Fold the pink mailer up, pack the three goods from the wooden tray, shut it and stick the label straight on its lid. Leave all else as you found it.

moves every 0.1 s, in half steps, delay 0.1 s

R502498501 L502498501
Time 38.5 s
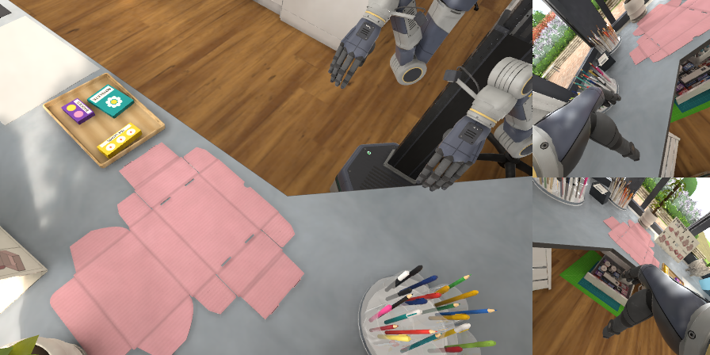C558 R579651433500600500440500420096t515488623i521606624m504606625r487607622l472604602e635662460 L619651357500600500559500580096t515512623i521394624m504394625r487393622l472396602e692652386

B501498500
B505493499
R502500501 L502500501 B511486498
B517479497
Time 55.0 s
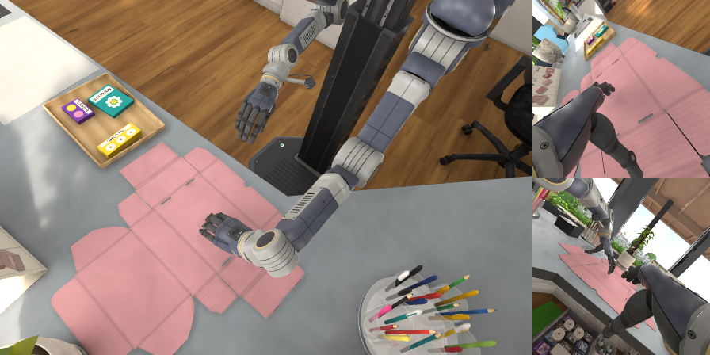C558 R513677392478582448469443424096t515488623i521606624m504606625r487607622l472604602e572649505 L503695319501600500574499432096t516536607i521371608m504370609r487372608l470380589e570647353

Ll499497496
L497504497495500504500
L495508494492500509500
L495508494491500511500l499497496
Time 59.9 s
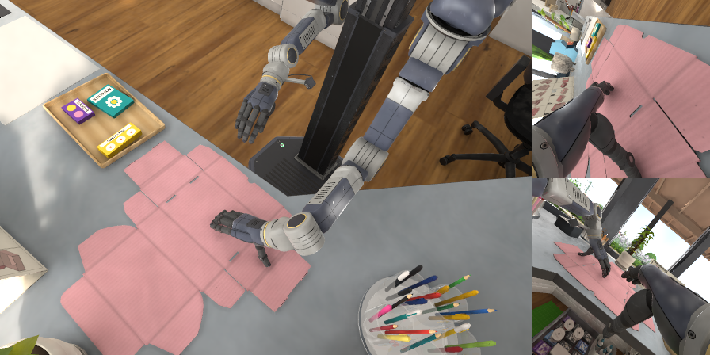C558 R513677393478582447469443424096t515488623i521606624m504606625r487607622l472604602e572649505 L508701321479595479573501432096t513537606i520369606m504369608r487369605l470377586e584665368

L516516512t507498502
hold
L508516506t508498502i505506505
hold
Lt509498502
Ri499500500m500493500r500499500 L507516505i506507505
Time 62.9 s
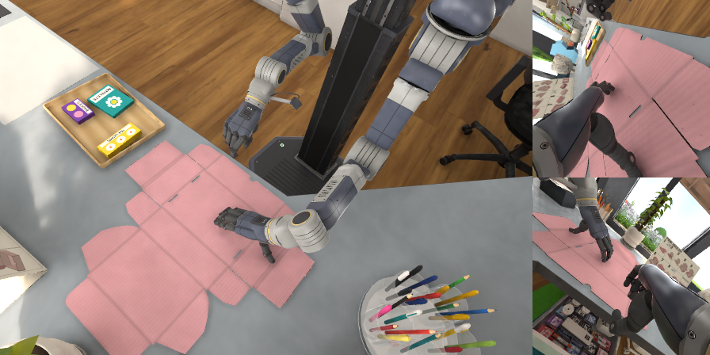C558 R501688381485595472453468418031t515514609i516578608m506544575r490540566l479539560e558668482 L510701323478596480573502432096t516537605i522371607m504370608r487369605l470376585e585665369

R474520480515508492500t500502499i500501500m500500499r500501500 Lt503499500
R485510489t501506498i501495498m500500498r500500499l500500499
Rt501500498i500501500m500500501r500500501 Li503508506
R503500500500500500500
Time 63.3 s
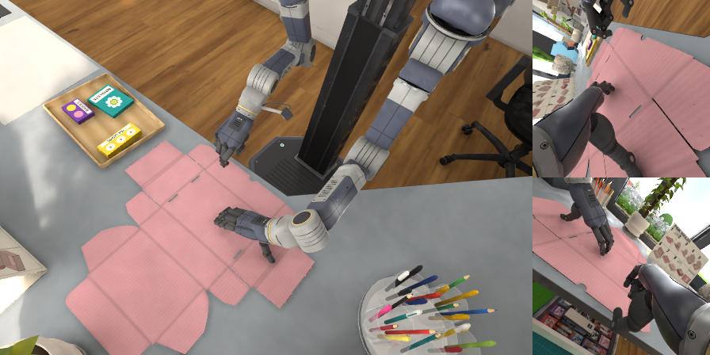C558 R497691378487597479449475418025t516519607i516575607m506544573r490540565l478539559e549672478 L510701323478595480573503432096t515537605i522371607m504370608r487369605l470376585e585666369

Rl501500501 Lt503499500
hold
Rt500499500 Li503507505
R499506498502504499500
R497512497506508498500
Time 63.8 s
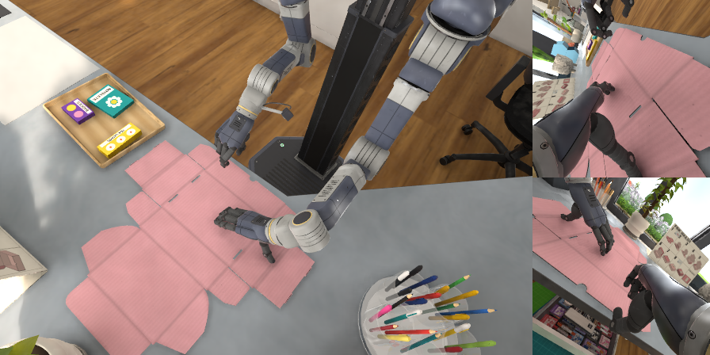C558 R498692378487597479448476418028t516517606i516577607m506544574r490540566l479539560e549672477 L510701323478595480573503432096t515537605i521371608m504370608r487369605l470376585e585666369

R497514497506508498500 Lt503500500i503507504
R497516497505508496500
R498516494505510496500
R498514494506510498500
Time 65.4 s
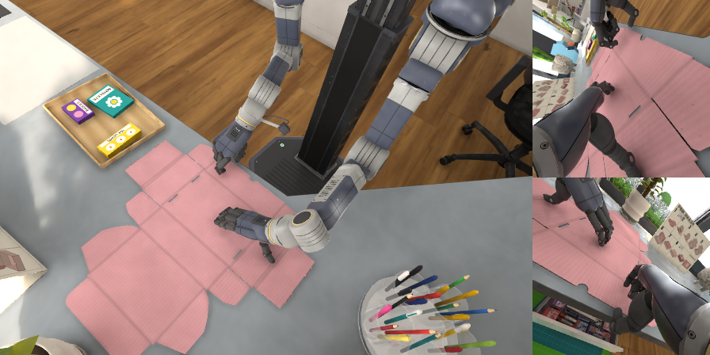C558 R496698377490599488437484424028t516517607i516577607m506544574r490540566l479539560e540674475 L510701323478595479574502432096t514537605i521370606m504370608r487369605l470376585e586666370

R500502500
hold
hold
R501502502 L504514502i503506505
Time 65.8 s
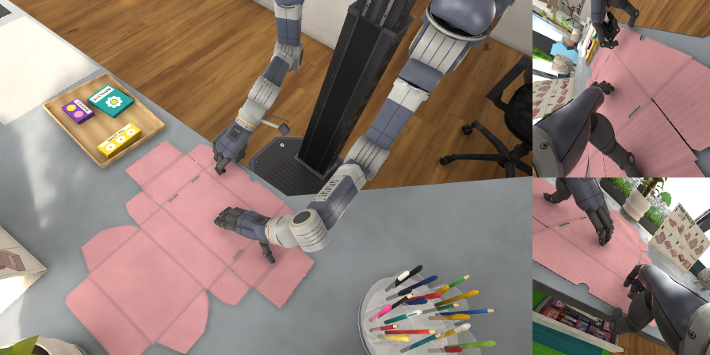C558 R496699377490599488437484424028t516517607i516577607m506544574r490540566l479539560e539674475 L510701323478595479573502432096t514537605i521370606m504370608r487369605l470376584e586666369

hold
Lt503499500
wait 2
R500502500
R500504500 Lt504500500
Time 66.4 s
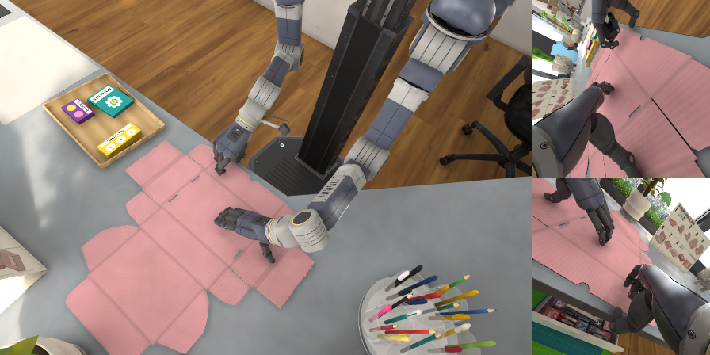C558 R496699377490599488437484424028t516517607i516577607m506544574r490540566l479539560e540674475 L510701323478595480573502432096t515537605i521370607m504370608r487369605l470376584e586666369

R500506500
hold
R501504502
hold
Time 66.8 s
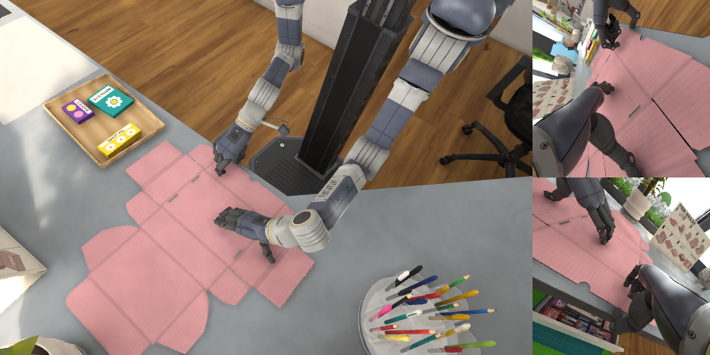C558 R496700377490599488437484424028t516517607i516577607m506544574r490540566l479539560e541674475 L510701323478595480573502432096t515537605i521370607m504370608r487369605l470376584e585666369

R498504501
hold
hold
R500502500
Rt499499500 Lt503499500
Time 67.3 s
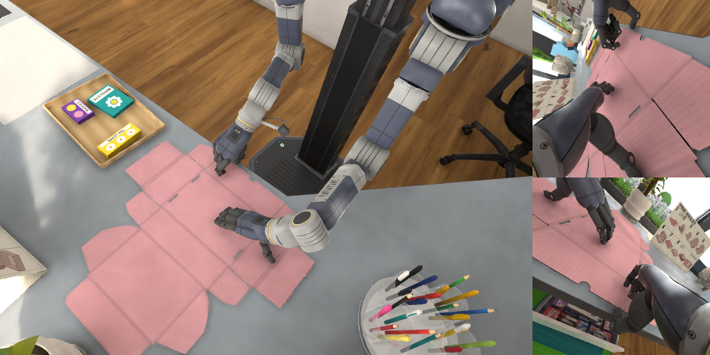C558 R496700377490599488437484424028t516517606i516577607m506544574r490540566l479539560e540674475 L510701323478595480573502432096t515537605i521370607m504370608r487369605l470376584e585666369

hold
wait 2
R497502500 Li504506504
R495502497
R495502494
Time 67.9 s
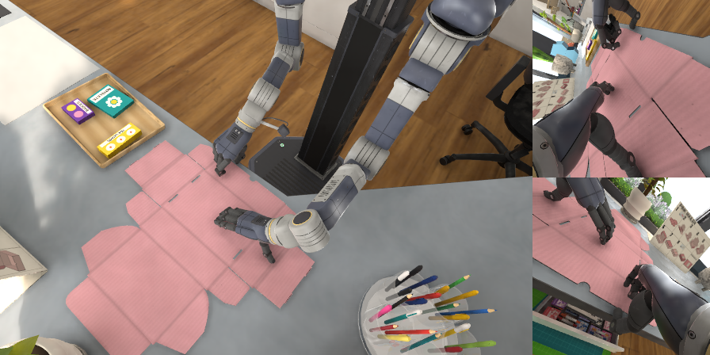C558 R496700376490599488437484424028t516517607i516577607m506544574r490540566l479539560e539674475 L510701323478595479573502432096t515537605i521370607m504370608r487369605l470376584e585666369

R495502494500500500500t500499500 Lt503500500
R496502495
R495502494
R495502494t500501500
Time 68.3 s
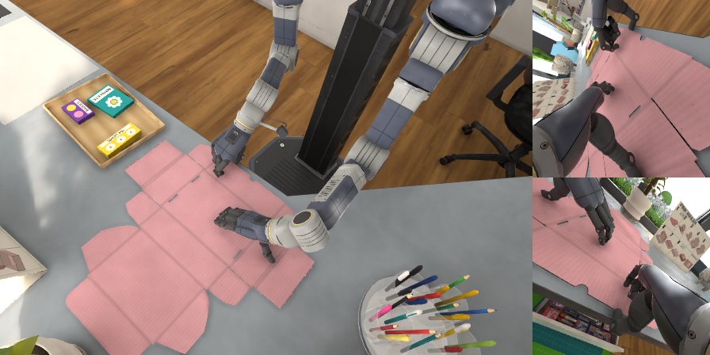C558 R495700375490599488437485424030t515515607i516577607m506544574r490540566l479539560e534675475 L510701323478595479574502432096t515537605i521370607m504370608r487369605l470376584e585666369

R493500492
R493500492 Li504505503
Rt501502499
Rt501503499
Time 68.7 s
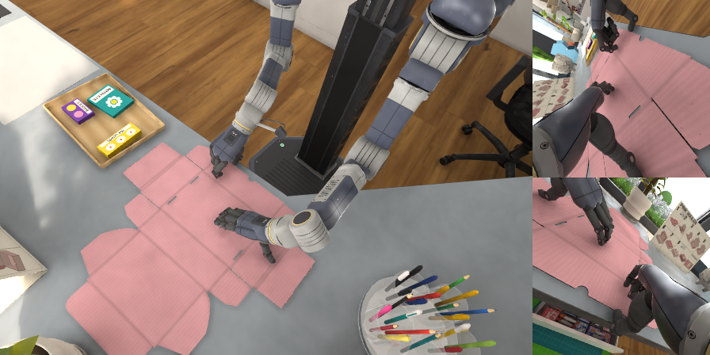C558 R494700375490599488437485424030t515515607i516577607m506544574r490540566l479539560e531675474 L510701323478595479574502433096t515537605i520371607m504370608r487369605l470376584e585666369

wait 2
R500498497t502503499 Lt502499500i505505504
R500496497
R500492497t502503498
R502490499
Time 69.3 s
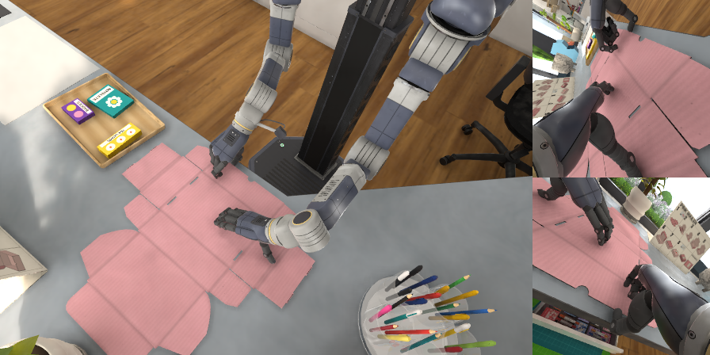C558 R494699375490599488437485424029t516516607i516577607m506544574r490540566l479539560e530675474 L510701322478595479574502433096t515537605i520370607m504370608r487369605l470376584e586666369

R502486499t501503498 Lt502499500
R500482497
R499480496 Li506505504
R497482497t499498500 Lt502499500
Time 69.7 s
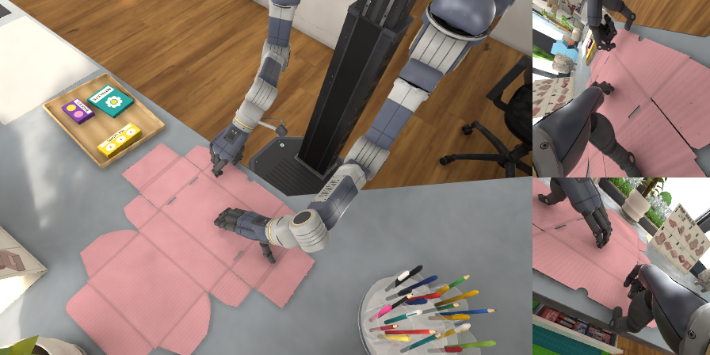C558 R494697374490599488437484424026t517519606i516577607m506544574r490540566l479539560e526675474 L510701322478595479574502433096t515537605i520370607m504370608r487369605l470376584e586666369

R497480497t499497501
R498478494
R495480494 Lt501499500
R493482495 Li506505503
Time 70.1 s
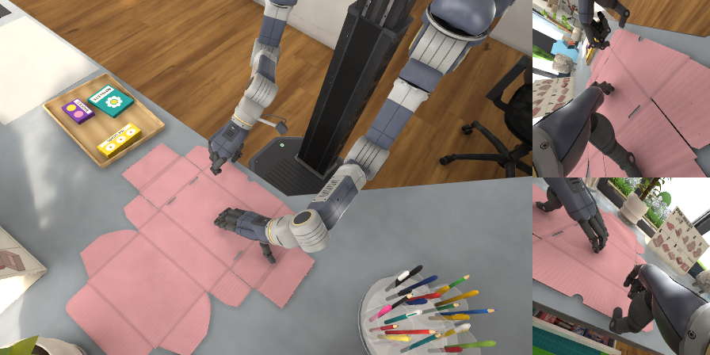C558 R493692373490599488437484424028t516517607i516577607m506544574r490540566l479539560e517674472 L510701322478595479574502433096t515537605i521370607m504370608r487369605l470376584e586666370

R495482494
R493482492
R495486494
R495490494
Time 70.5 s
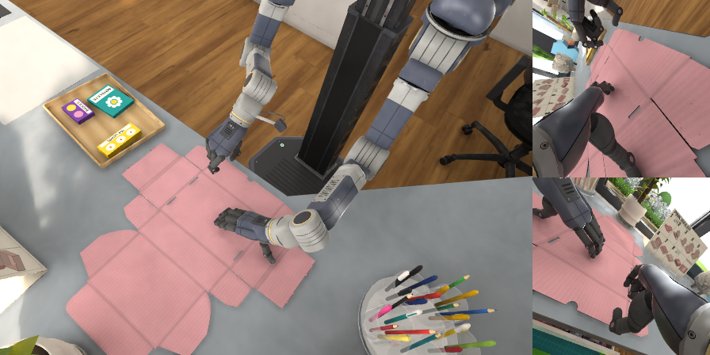C558 R492688371490599488437484424028t516517607i516577607m506544574r490540566l479539560e510673469 L510701322478595479574502433096t515537605i521370607m504370608r487369605l470376584e586666370

Li507505504
hold
hold
hold
R473500500503500497500 L505512506
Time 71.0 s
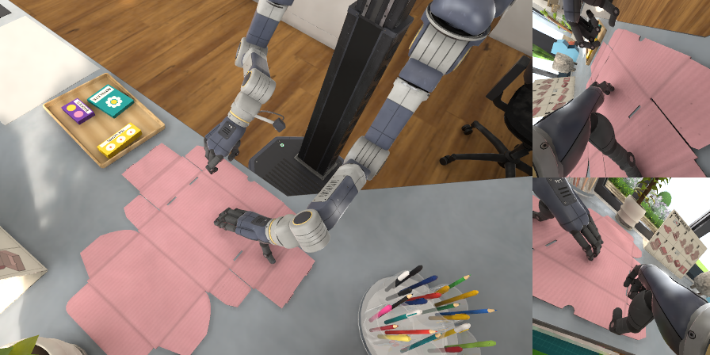C558 R491688371490599488437484424028t516517607i516577607m506544574r490540566l479539560e509673469 L510701322478595479574502433096t515537605i521370607m504370608r487369605l470376584e586666370

R445502498506500495500e455486491 L505510506t502499501
R434502497506498495500
R435502496506498495500
R436500497506500495500 L504510505i505504503
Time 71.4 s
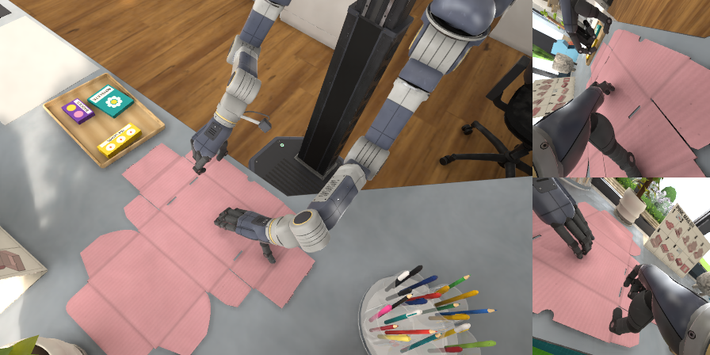C558 R478688370494600493437491423028t516517607i516577607m506544574r490540566l479539560e499670467 L510701323478595480574503433096t515537605i522370607m505370608r487369605l470376584e586666370

R438500499506500495500
R435502499506498495500
R435504499507498496500
R436502497507500496500
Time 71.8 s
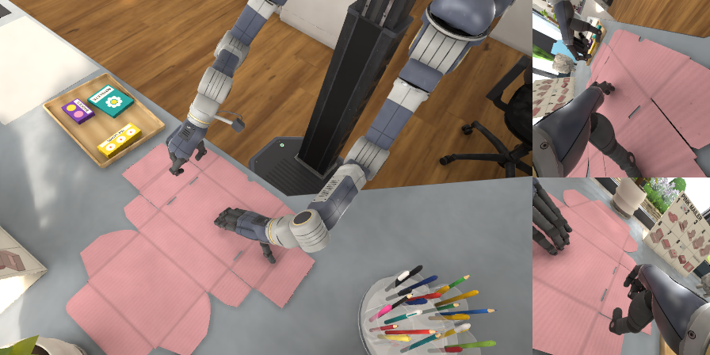C558 R465689370498600497437497422028t516517607i516577607m506544574r490540566l479539560e490665464 L510701323478595479574502433096t515537605i522370607m505370608r487369605l470376584e586666370

R435500496506500495500e454472487 Li504504503
R434500497506498495500
R434500497506498495500
R438500496506500495500 Li504504502
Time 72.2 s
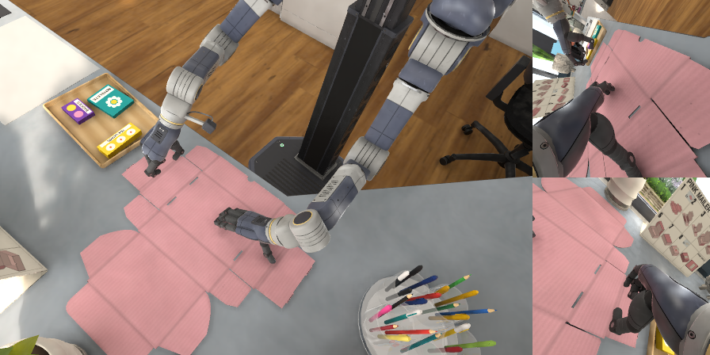C558 R451689369502600503438504422028t516517607i516577607m506544574r490540566l479539560e481659461 L510701323478595479574502433096t515537605i522370607m505370608r487369605l470376584e586666370

R441504496506500495500
R448516495505500496500
R455526491503500497500
R468524491502500499500 Li503504503
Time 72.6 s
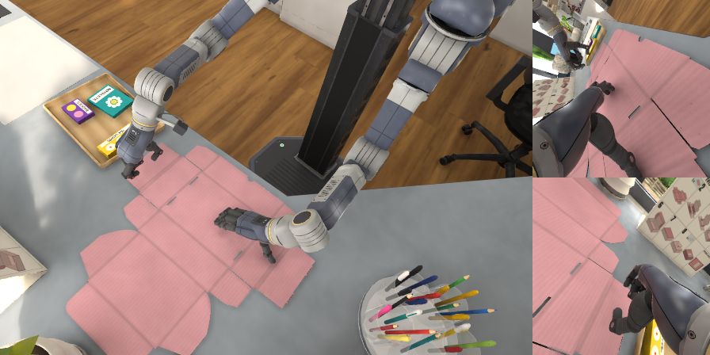C558 R437693367507599508438510422028t516517607i516577607m506544574r490540566l479539560e476653457 L510701323478595479574502433096t515537605i522371607m505370608r487369605l470376584e586666370

R481518493
R488514495501500502500
R488514495503500500500 Lt501499501
R489514494502500499500
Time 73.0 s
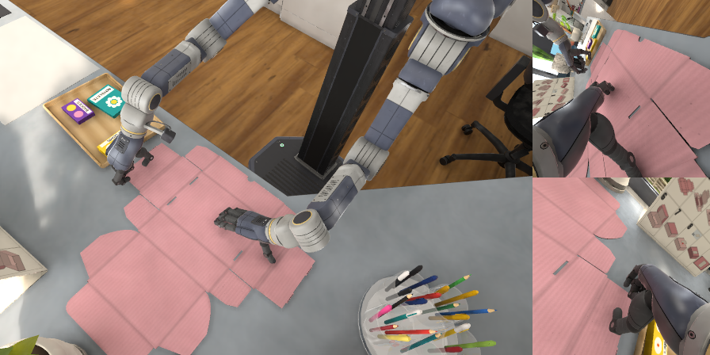C558 R433697366507599510439512422028t516517607i516577607m506544574r490540566l479539560e475652454 L510701323478595479574502433096t515537605i521370607m505370608r487369605l470376584e586666370

R490512495 Li503503503
R494508500
R500502500
hold
